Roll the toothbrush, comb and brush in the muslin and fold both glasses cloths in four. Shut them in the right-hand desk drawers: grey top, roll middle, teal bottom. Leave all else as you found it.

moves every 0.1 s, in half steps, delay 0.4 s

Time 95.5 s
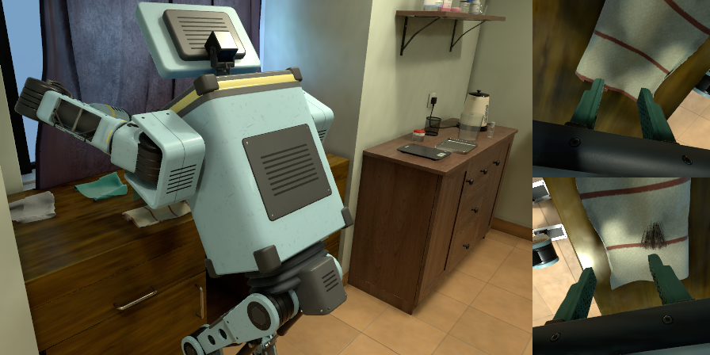C521 R441647585492599508428488568075e482551635 L402642563490599507587512452040e365553504

R470498497498502498500 L451476530506470501500e500494496
R472506496500504500500 L452480524508470505500
R472504498 L452480526510470505500
R474504498500504500500 L452478526510468505500
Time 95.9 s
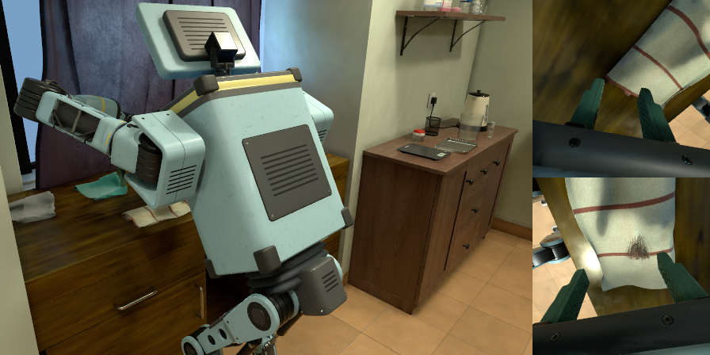C521 R434644586500600500427500569080e482552635 L389634573499600501597501475040e365553504

R472504498 L452474526510468505500
R472506498500504500500 L452476526508470505500
R472504498 L452476526508470505500e506488505
R472504498502502500500 L452478526508470505500e507486507
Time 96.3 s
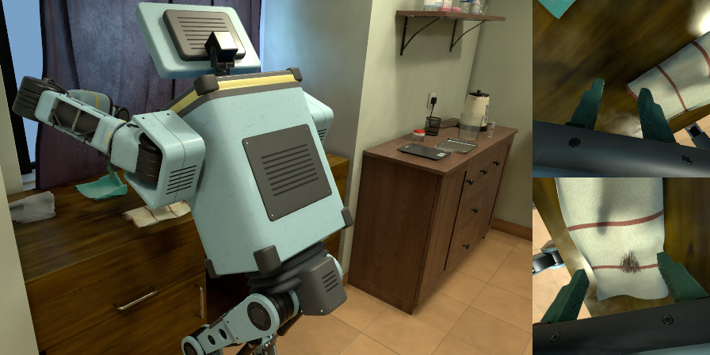C521 R428644586500600500429501571080e478553633 L378629579495600507600505498040e365551503

R472504496502504500500 L451478528509468507500
R472506494500504502500 L451478528509468507500
R474504496 L456478524508472505500
R484502499500502500500 L473486514506482503500
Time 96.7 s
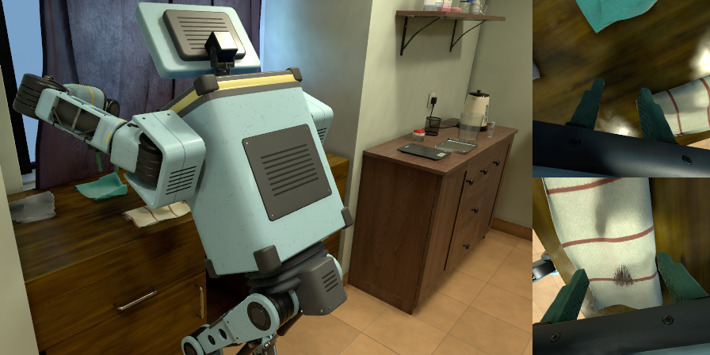C521 R422645585500600500430500572080e474555630 L369625584491599511598507518040e366549504

L490494505
L498498500
hold
R500504500500500500506
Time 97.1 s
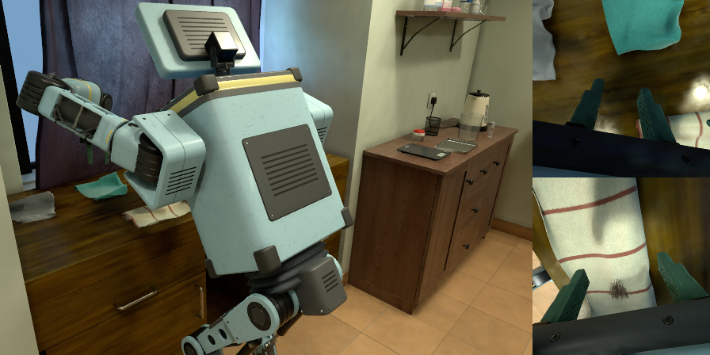C521 R417646584500600500432500574080e471557628 L361621588485598514592509538040e367549505

R492518497
R484532495
R481540492e477524484
R480540494
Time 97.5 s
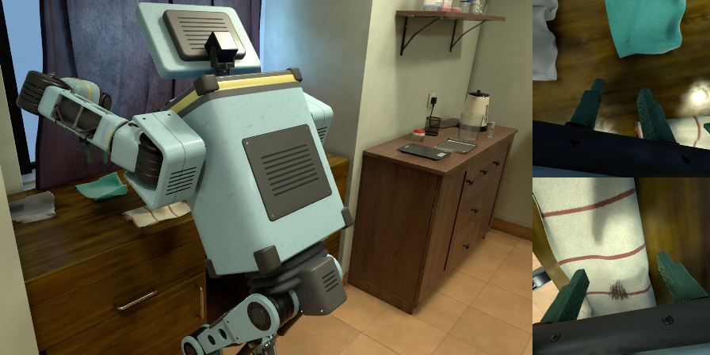C521 R417646584500600500432500574085e471558628 L360620588485598514592509538040e367549505

R488534497
R496526500
R500522500
R500520500
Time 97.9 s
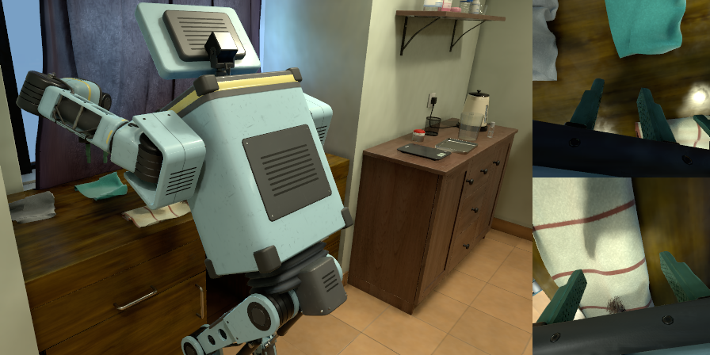C521 R414654583501600500432500574086e467563625 L360621588485598514592509538040e367549505

R500512500
hold
R500500500
hold
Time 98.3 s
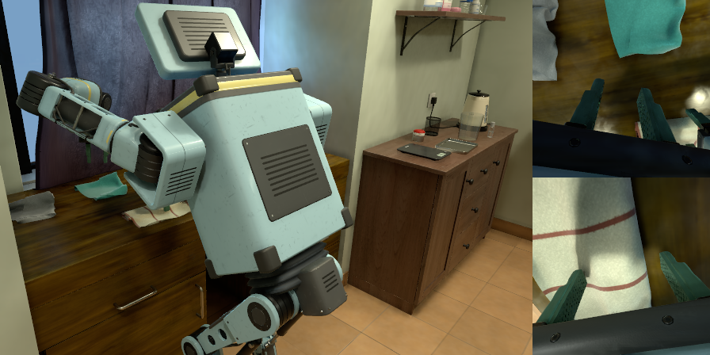C521 R413659583500600500432500574086e465566624 L360620588485598514592509538040e367549505

R500500500500500500497
hold
R500500500500500500497
hold
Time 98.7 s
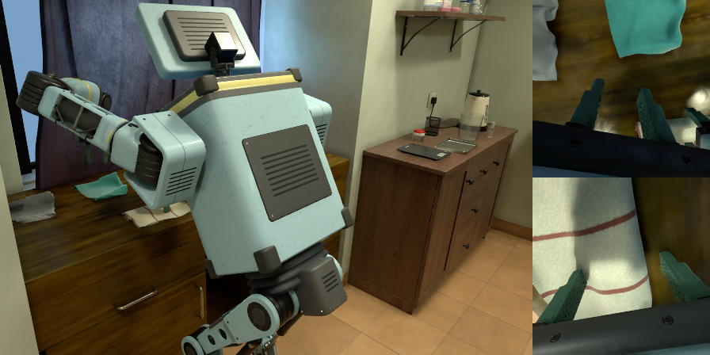C521 R413660583500600500432500574086e465567624 L360620588485598514592509538040e367549505

R500500500500500500497
hold
R500500500500500500497
hold
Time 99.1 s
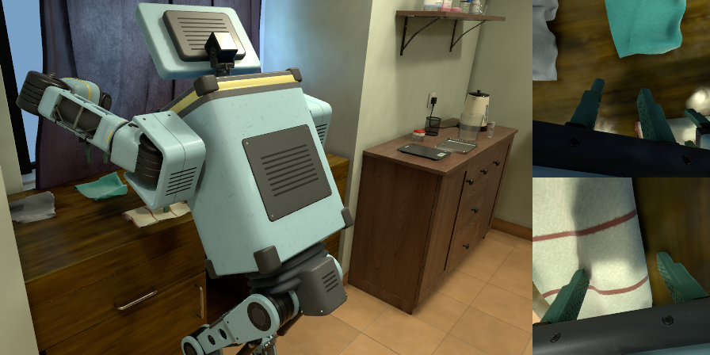C521 R413660583500600500432500574080e465567624 L360620588485598514592509538040e367549505

R500500500500500500497
hold
R500500500500500500497
hold
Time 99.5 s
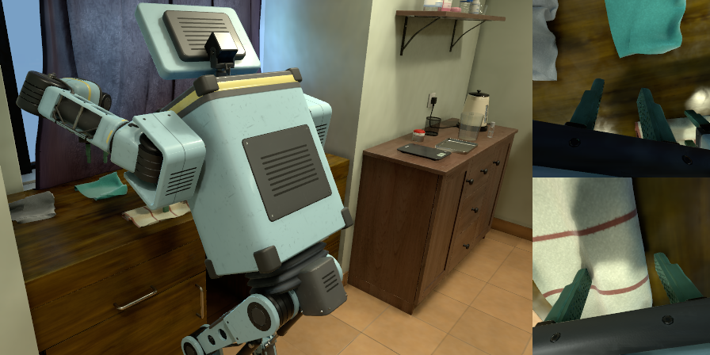C521 R413660583500600500432500574071e465567624 L360620588485598514592509538040e367549505

R500500500500500500497
hold
R500500500500500500497
hold
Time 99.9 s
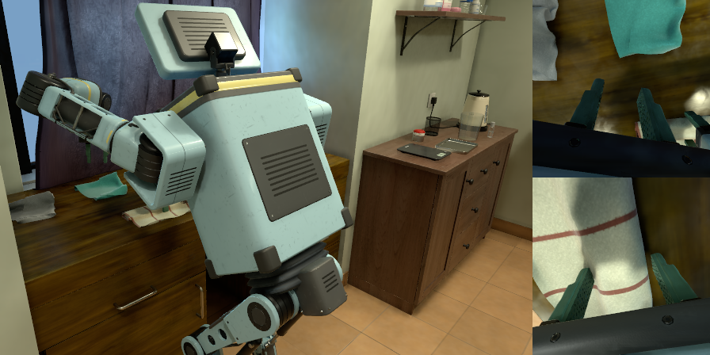C521 R413660583500600500432500574068e465567624 L360620588485598514592509538040e367549505

R500500500500500500497
hold
R500500500500500500497
hold
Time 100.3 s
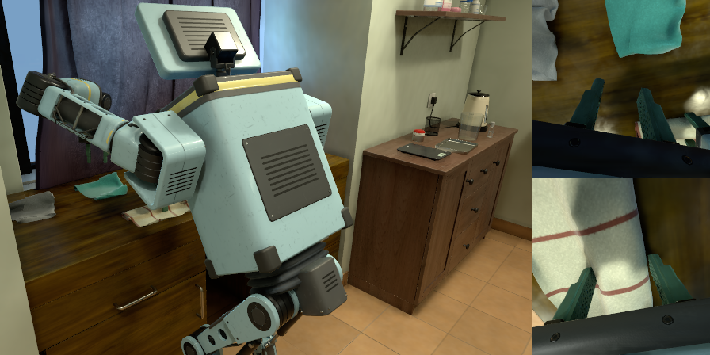C521 R413660583500600500432500574062e465567624 L360620588485598514592509538040e367549505

R500500500500500500497
hold
R500500500500500500497
hold
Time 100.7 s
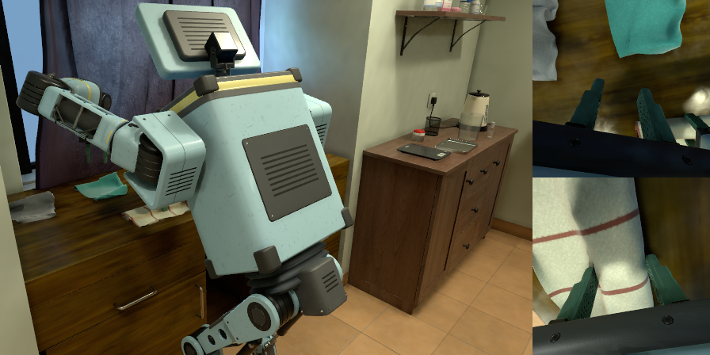C521 R413660583500600500432500574056e465567624 L360620588485598514592509538040e367549505

R500500500500500500497
hold
R500500500500500500497
hold
